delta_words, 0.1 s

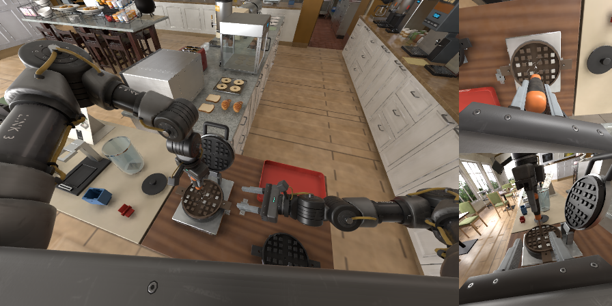R 48 516 214, -91 28 30, 31 0 95, 54. L -124 521 282, 0 100 -2, -80 1 61, 29. Base. Camera 1613, 0 78 63, 100 0 0

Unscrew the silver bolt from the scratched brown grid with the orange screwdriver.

R right 0 L down 1 tipaway 0 close 29 B500500500
